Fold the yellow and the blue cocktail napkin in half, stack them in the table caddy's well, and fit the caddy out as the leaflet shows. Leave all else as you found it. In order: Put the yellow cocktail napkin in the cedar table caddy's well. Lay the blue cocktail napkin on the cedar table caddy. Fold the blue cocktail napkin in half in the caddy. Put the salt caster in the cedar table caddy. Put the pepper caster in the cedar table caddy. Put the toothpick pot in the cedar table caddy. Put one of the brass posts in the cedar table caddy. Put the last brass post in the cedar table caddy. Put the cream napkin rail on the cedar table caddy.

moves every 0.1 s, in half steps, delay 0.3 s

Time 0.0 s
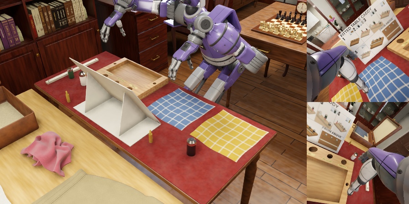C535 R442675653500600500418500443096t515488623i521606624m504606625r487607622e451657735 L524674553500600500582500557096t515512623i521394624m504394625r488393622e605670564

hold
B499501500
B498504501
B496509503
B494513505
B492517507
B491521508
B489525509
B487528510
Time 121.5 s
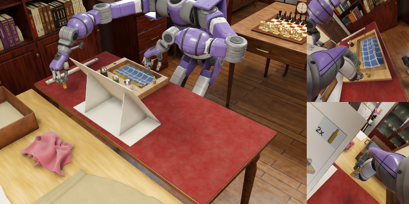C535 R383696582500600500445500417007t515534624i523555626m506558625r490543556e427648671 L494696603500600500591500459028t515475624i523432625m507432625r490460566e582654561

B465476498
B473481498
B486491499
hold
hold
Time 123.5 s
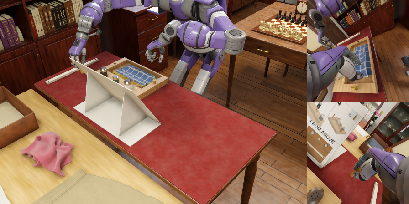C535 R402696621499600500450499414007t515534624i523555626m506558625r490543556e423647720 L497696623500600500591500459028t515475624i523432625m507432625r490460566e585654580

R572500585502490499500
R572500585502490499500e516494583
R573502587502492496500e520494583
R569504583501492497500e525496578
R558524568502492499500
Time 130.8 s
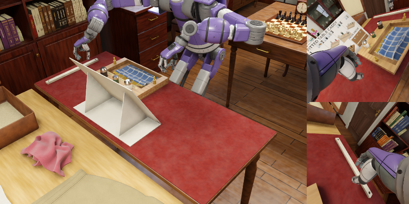C535 R390708660501600500404501528039t515520625i523574626m506574626r490541566e423652727 L512691590500600500595500532028t515475624i523432625m507432625r490460566e610649589

R460508498500536500500
R461508500499536503500
R465506499499532503500
R474504499500522500500
R484502500500514500500
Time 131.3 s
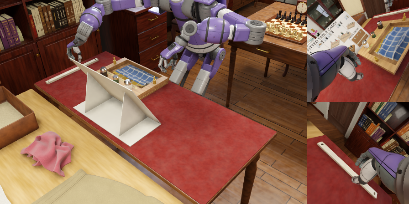C535 R379710660501600500419501559039t515520625i523574626m506574626r490541566e424654715 L512691590500600500595500532028t515475624i523432625m507432625r490460566e610649589

hold
R498500501501502502500
hold
hold
R500510500
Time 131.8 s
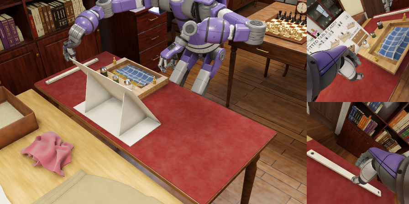C535 R374711660500600500429500570039t515520625i523574626m506574626r490541566e425654709 L512691590500600500595500532028t515475624i523432625m507432625r490460566e610649589

R498522501
R497540499
R497550499
R497550499
R498540501
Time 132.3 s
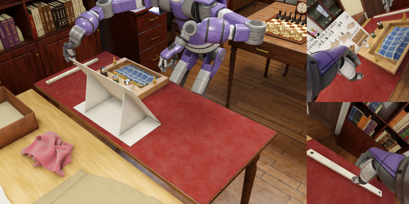C535 R374714660500600500429500570039t515520625i523574626m506574626r490541566e425656709 L512691590500600500595500532028t515475624i523432625m507432625r490460566e610649589

R500532500
R500524500
R500512500
R500504500
hold
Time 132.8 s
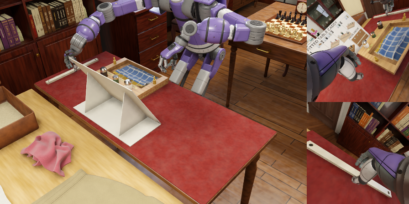C535 R373725660500600501429500570039t515520625i523574626m506574626r490541566e426661707 L512691590500600500595500532028t515475624i523432625m507432625r490460566e610649589

hold
Rt500507500i500494500m500495500
hold
Ri500494500m500495500
Rt500507500i500494500m500495500
Rt500507500i500494500m500495500
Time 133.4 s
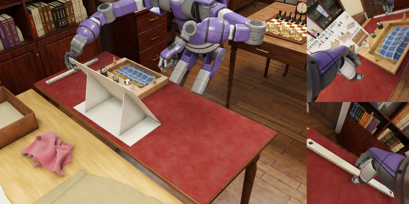C535 R373725660500600500429500570033t515521625i523570626m506570626r490541566e427661707 L512691590500600500595500532028t515475624i523432625m507432625r490460566e610649589

Rt500508500i500494500m500495500
Rt500509499i500494500m500495500
Rt500510499i500499500m500495500
Rt500510499m501494500
Rt501506498i500497499m500499499
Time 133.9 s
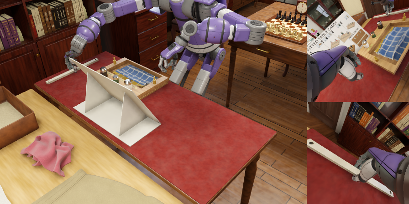C535 R374725659500600500429500570021t515526626i524562626m506563626r490541566e427661707 L512691590500600500595500532028t515475624i523432625m507432625r490460566e610649589

Rt501511497i500494499m500497498r500500499
Rt501515496i499492498m499495497r500500497
hold
Rm500495498r500500497
Rr500500497
hold
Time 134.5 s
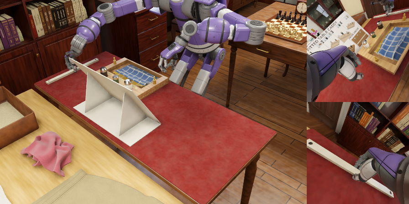C535 R374725660500600500429500570018t515528625i524560626m506561625r490541564e426661707 L512691590500600500595500532028t515475624i523432625m507432625r490460566e610649589

Rr500501497
Rt501508498i500497499m500498499r500500499
Rt500500499i500499500m499500500r500500501
Rt500499500i500501500m500501500
Rt500498500i500502500m500502500r500500502
Rt500498500i500503500m500503500
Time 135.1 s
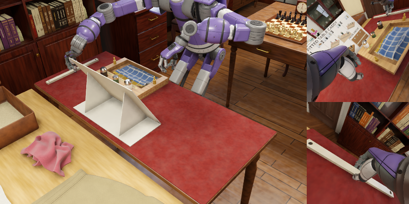C535 R373725660500600500429500570019t515527625i524561626m506561625r490541560e426661707 L512691590500600500595500532028t515475624i523432625m507432625r490460566e610649589

Rt500497500i500503500m500503500
Rt500493500i500509500m500508500r500500502
Rt500489499i500512499m500510500r500499503
Rt500489499i500509499
Rt500491499i500505500r500500502
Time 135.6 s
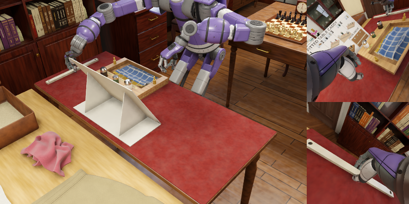C535 R373725660500600500429500570025t515525625i524565626m506566625r490541562e426661707 L512691591500600500595500532028t515475624i523432625m507432625r490460566e610649589

Rm500502500
Rt500503500m500502500
Rt500505501
hold
hold
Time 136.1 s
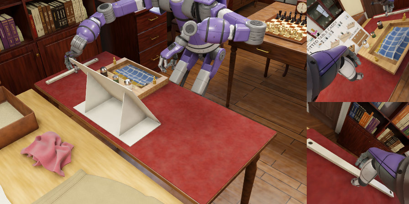C535 R373726660500600500429500570045t515514624i524574625m506574625r490540565e427661707 L512691590500600500595500532028t515475624i523432625m507432625r490460566e610649589

Rt500502500
Rt500502500
R500494500t501503500
R500482500
R500460500t500501500
R500440500
R500436500
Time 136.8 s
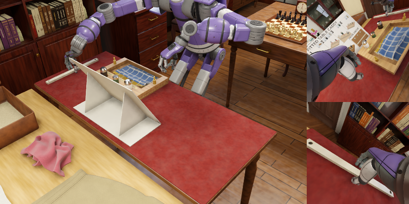C535 R373725660500600500429500570040t515519625i524575626m506575625r490540566e426660707 L512691590500600500595500532028t515475624i523432625m507432625r490460566e610649589

R500450500
R500470500 L500500500
R500488500
hold
hold
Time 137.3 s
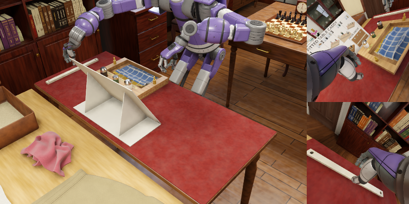C535 R373711660500600500429500570040t515520625i524575626m506575625r490540566e425654709 L512691590500600500595500532028t515475624i523432625m507432625r490460566e610649589

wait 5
R500510500
R500524500
R502540499
R502550499
R500548500
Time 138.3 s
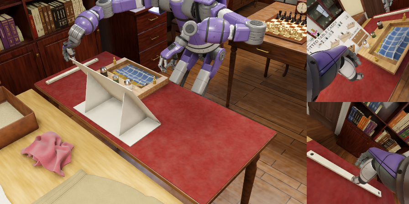C535 R373712660500600500429500570040t515520625i524575626m506575625r490540566e425655709 L512691590500600500595500532028t515475624i523432625m507432625r490460566e610648589

R500542500
R500530500
R500524500
R500512500
hold
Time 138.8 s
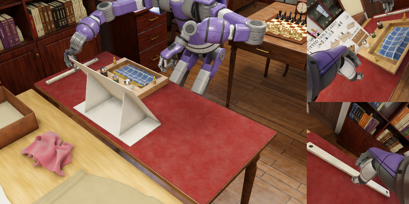C535 R374723660500600500429500570040t515520625i524575626m506575625r490540566e426660707 L512691590500600500595500532028t515475624i523432625m507432625r490460566e610649589

Rt500499500
R500502500
Rt500503500i500496500m500498500
Rt500505500i500494500m500495500
Ri500494500
Rt500506500i500494500m500495500
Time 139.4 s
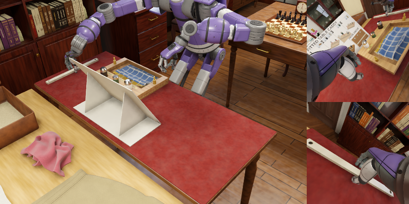C535 R374725660500600500429500570039t515520625i524574626m506574625r490540566e427661707 L512691591500600500595500532028t515475624i523432625m507432625r490460566e610648589

Rt500506499i500494499m500495500
Rt500507499i500494499m500495500
Rt500507499i500494500m500495500
Rm500495500
Rt500506500i500502500m500495500
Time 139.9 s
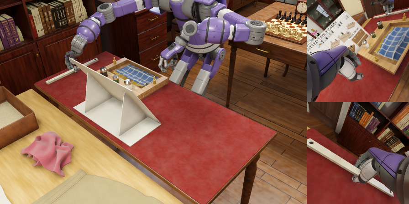C535 R374725659500600500429500570026t515524625i524564625m506566625r490540566e427661707 L512691590500600500595500532028t515475624i523432625m507432625r490460566e610649589

Rt500501500m500495500
Rt500501500i499500500m501500500
Rt501506499i499495500m500498499
Rt501511497i499492499m500497498r500500497
Rt501512497m499495498
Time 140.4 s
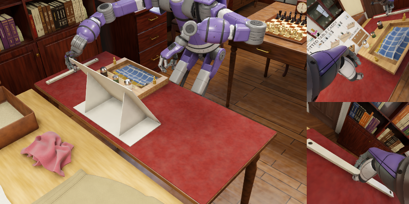C535 R374725660500600500429500570021t515527625i524564625m506561626r490540566e427661707 L512691591500600500595500532028t515475624i523432625m507432625r490460566e610648589

Rt501512497i500494498m500494498r500500497
Rr500500497
Ri499494498m500495498
Rr500501497
hold
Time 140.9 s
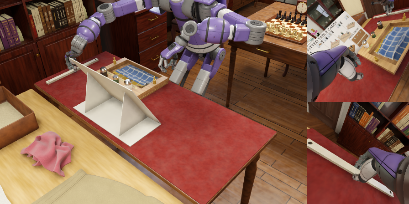C535 R374725660500600500429500570017t515528624i524560625m507561625r490541562e427661707 L512691591500600500595500532028t515475624i523432625m507432625r490460566e610648589

R500500500r500501497
R500490500
R500474500
R500446500r500501498
R502424499
R506412499500496500500
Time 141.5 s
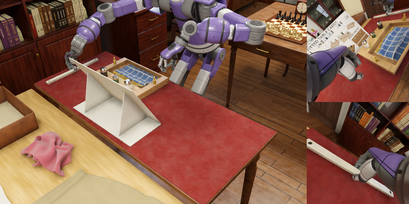C535 R374724660500600500429500570017t515528625i524560625m506561625r490542557e426660707 L512691590500600500595500532028t515475624i523432625m507432625r490460566e610649589

R516414495500492500500
R532424491500484500500
R547440485500476500500
R557464483500472500500
R562484480501470497500
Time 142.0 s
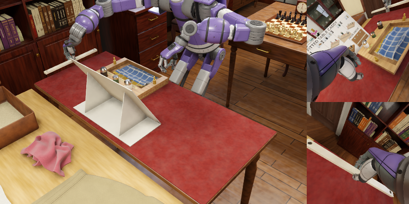C535 R376705659499600500426500568017t515528625i524560625m506561625r490543556e424650712 L512691590500600500595500532028t515475624i523432625m507432625r490460566e610648589

R561496481501470497500
R561498481500470500500
R562500483500470500500
R561500481501470497500
R562500480501470497500
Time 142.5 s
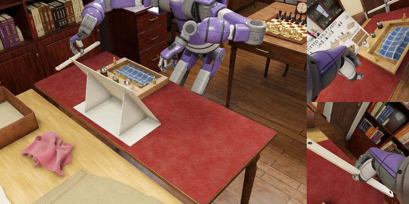C535 R391698654500600500411500546017t515528625i524560625m506561625r490543556e423648718 L512691590500600500595500532028t515475624i523432625m507432625r490460566e610649589

R561500481499470498500
R563500482500468500500
R561500481500470500500
R562500480500470500500
R561500481501470497500
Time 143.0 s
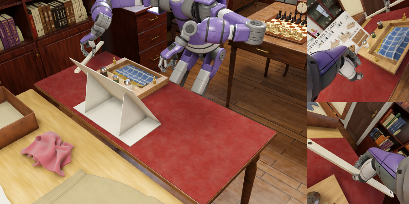C535 R407698649500600500402500520017t515528625i524560625m506561625r490543556e423649720 L512691590500600500595500532028t515475624i523432625m507432625r490460566e610649589

R561500481501470497500
R561500481500470500500
R562500480500470500500
R563498482500468500500
R563498482499470498500
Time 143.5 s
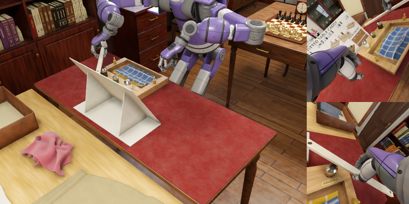C535 R423698645500600500400500493017t515528625i524560625m506561625r490543556e423649717 L512691591500600500595500532028t515475624i523432625m507432625r490460566e610649589

R562500480499470498500
R561500481502470499500e503492477
R561500481502470499500
R559500482500470500500
R563500482499470498500
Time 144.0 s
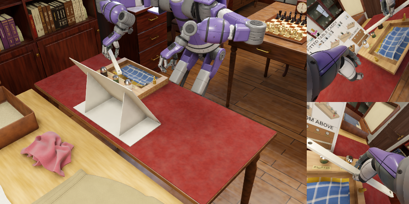C535 R440698640500600500406500466017t515528625i524560625m506561625r490543556e424648712 L512691591500600500595500532028t515475624i523432625m507432625r490460566e610648589

R562498483500470500500
R561500481500470500500
R556506481500470500500
R553514483499474498500
R533522490499484498500
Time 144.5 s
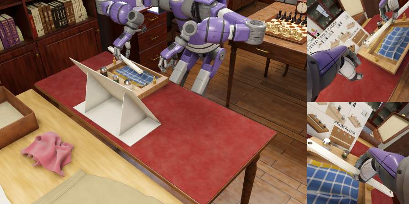C535 R456698635499600500419500442017t515528625i524560625m506561625r490543556e426648705 L512691590500600500595500532028t515475624i523432625m507432625r490460566e610648589

R514526496
R502518499500498500500
R500506500
hold
hold
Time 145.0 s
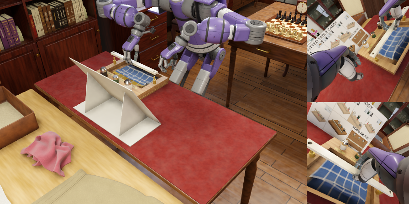C535 R465703632500600500429500430017t515528625i524560625m506561625r490543556e427651701 L512691590500600500595500532028t515475624i523432625m507432625r490460566e610648589

hold
R497506499
R496512498
R497516499499502498500
R497514499
